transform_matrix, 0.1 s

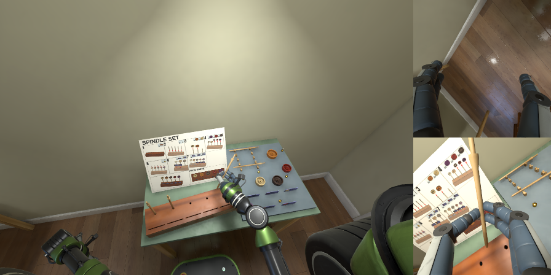R 458 -150 984, 89 -3 -46, -24 -88 -41, 3, tips 0 -10 145, 12 9 147, -12 10 146. L 322 558 681, 30 29 -91, -71 -57 -42, 126, tips 0 75 145, 12 -74 147, -12 -74 147. Base. Head -9 49. Camera 108 -11 1657, 65 -10 -75, -15 -99 0
right matrix: 0.392 -0.242 0.888 0.458 -0.477 -0.878 -0.029 -0.150 0.787 -0.412 -0.459 0.984; gripper: 0.003; thumb: 0.000 -0.010 0.145; index: 0.012 0.009 0.147; middle: -0.012 0.010 0.146
left matrix: 0.640 -0.707 0.299 0.322 -0.767 -0.572 0.291 0.558 -0.034 -0.416 -0.909 0.681; gripper: 0.126; thumb: 0.000 0.075 0.145; index: 0.012 -0.074 0.147; middle: -0.012 -0.074 0.147
base: 0.000 0.000 0.000
head: -0.152 0.850

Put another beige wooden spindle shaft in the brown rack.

right matrix: 0.344 -0.085 0.935 0.444 -0.365 -0.930 0.050 -0.116 0.865 -0.359 -0.351 0.986; gripper: 0.000; thumb: 0.000 -0.001 0.141; index: 0.012 0.001 0.143; middle: -0.012 0.004 0.144
left matrix: 0.640 -0.707 0.299 0.322 -0.767 -0.571 0.291 0.558 -0.035 -0.416 -0.909 0.681
